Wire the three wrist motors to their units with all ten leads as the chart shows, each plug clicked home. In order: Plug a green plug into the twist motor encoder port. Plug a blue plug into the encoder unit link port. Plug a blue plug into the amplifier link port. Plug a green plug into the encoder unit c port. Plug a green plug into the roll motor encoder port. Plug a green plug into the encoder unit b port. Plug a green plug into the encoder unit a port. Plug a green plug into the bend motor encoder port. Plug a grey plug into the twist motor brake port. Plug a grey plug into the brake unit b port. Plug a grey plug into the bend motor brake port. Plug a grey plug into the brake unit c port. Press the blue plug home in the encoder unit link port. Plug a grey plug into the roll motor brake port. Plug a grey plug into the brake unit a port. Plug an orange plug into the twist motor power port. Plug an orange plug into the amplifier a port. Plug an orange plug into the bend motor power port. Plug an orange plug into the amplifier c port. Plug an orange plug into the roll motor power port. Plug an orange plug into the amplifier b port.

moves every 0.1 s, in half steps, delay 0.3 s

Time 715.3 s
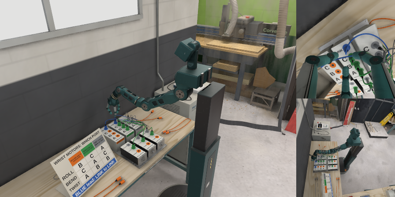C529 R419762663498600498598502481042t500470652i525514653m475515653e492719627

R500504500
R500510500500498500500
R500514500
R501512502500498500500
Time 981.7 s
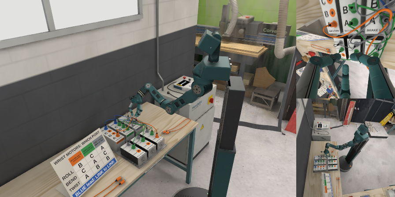C529 R467746633481589458593530521026t500478652i518511652m482511652e538721616

R534530546519478509500
R531530548520478511500
R529532544520478511500
R529532540519478509500
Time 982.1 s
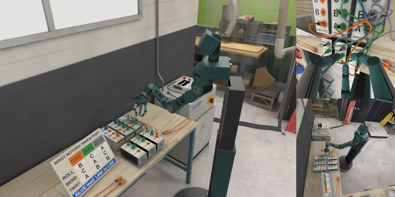C529 R475753643481593467585532541029t500477653i520511653m480511653e541720619

R530532535519478509500
R529530533518480512500
R526532532518480512500
R526532532517480510500
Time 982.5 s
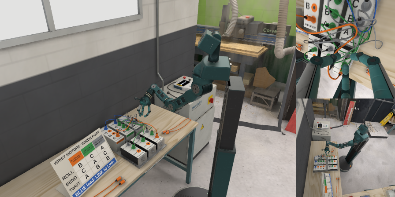C529 R481760653478595477575531559029t500477653i520511653m480511653e544720622

R524530531517480510500
R526528530518480512500
R524528527518480512500
R526530526517482510500
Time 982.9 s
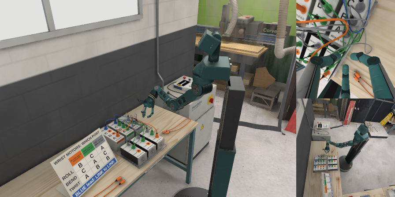C529 R486767660472595486562529573029t500477653i520511653m480511653e547720624

R525530524517482510500
R526530522518480512500
R524530520517480510500
R523530519517480510500
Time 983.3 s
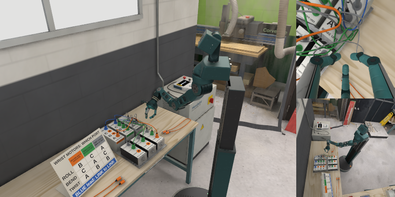C529 R492773666466594494549524584029t500477653i520511653m480511653e550720626

R524530516517480510500
R526530511517480510500
R527530508517478510500
R529532507516478508500
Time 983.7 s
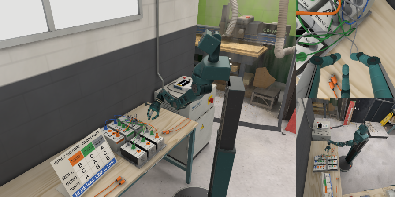C529 R496779670458591500534516593029t500477653i520511653m480511653e553720628

R528530506516478508500
R527526502516476508500
R530526498515476509500
R532524498515476509500
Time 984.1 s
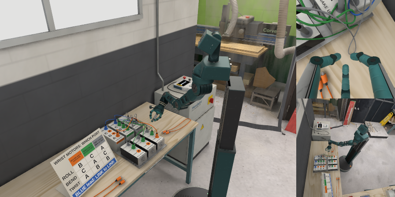C529 R502786672451587503518506598029t500477653i520511653m480511653e557721628

R533524497516474508500
R533522495516472508500
R534520492515472509500
R533520491514472507500
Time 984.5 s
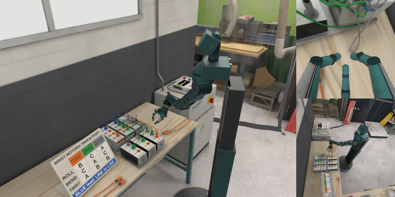C529 R508791672445583504500496600029t500477653i520511653m480511653e560722628

R535520490514472507500
R536518487514472507500
R538514487514470507500
R538512487512470508500
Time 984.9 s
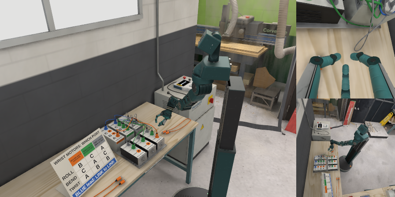C529 R515795671439579500480484597029t500477653i520511653m480511653e563722628

R541514485511468506500
R542516482511468506500
R544514482510468504500
R544512482510468504500
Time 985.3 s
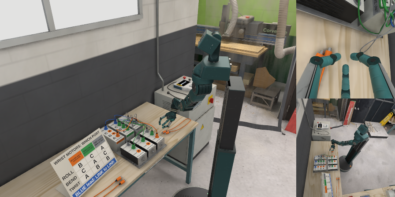C529 R524798668434575494461474588029t500477653i520511653m480511653e567724628

R545512479510468504500
R543514478508470503500
R532510482505476502500
R520504490504484500500
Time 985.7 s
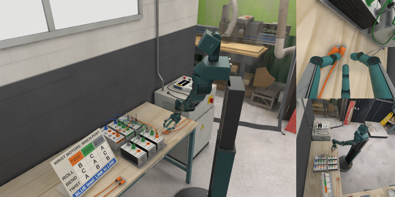C529 R533801663434573484443465574029t500477653i520511653m480511653e570725627

R508502494
hold
R500500500
hold
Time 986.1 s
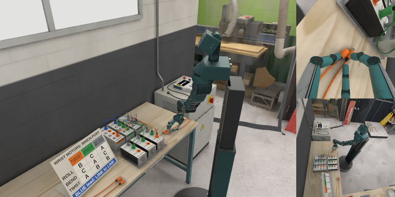C529 R539803660436573477433461563029t500477653i520511653m480511653e572726626

hold
R500504500
R500508500500498500500
R502510499
R502508499498498501500
R502510499498498501500
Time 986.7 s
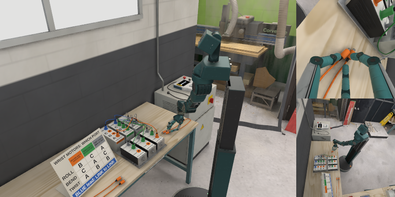C529 R540803660436573477433461563029t500477653i520511653m480511653e572727625

R500508500500498500500
R499508498
R497506499
R497506497
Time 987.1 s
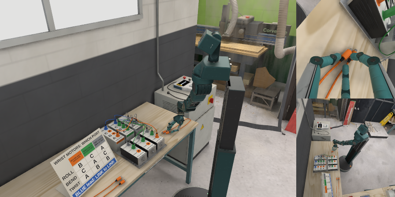C529 R540805660436573475432461562029t500477653i520511653m480511653e572724628

R495506498
R495504498
R496502500
R495500498
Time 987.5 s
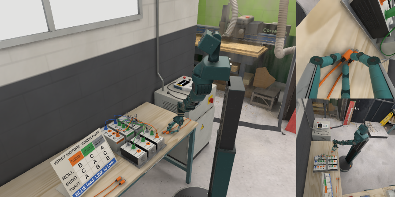C529 R539807659436573475432461562029t500477653i520511653m480511653e571723630

R493500499
R493500499
R495500498
R495500498
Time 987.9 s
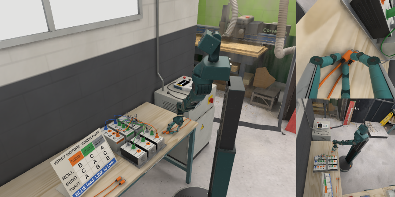C529 R538808659436573475432461562029t500477653i520511653m480511653e571723630

R495502498
R495500498
R495500498
R495500498
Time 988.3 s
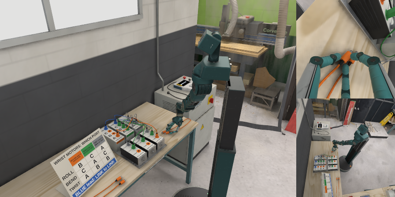C529 R537808659436573475432461562029t500477653i520511653m480511653e570723629

R495500498
R495500498
R495500498
hold
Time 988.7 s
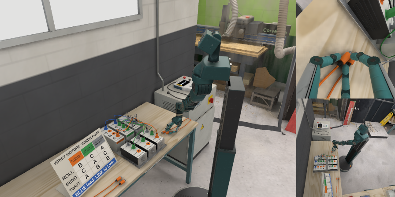C529 R536808658436573475432461562029t500477653i520511653m480511653e570723629

R497500499
hold
hold
hold
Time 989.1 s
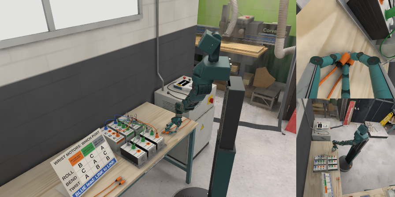C529 R535808658436573475432461562029t500477653i520511653m480511653e569723629

R499500498500498500500
R499498498
hold
hold
hold
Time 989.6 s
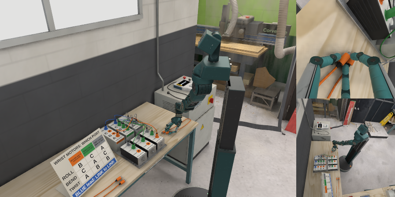C529 R535808658436573475431461562029t500477653i520511653m480511653e569723629

hold
R500502500
hold
R500502500
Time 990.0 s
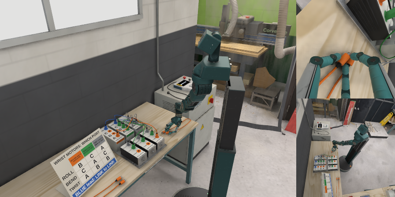C529 R535808658437573474431461561029t500477653i520511653m480511653e569723629

R500504500
R500504500
hold
R500504500
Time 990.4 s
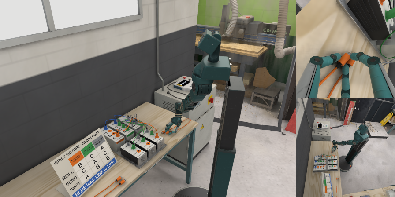C529 R535808658437573474431461561029t500477653i520511653m480511653e569723629

Rm500500499
R500500500
hold
hold
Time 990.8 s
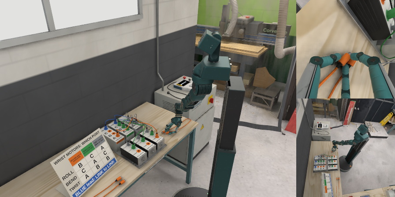C529 R535809658436573474431461561028t500478652i520511653m480511653e569722630

Rm499501501
hold
hold
Rm499501501
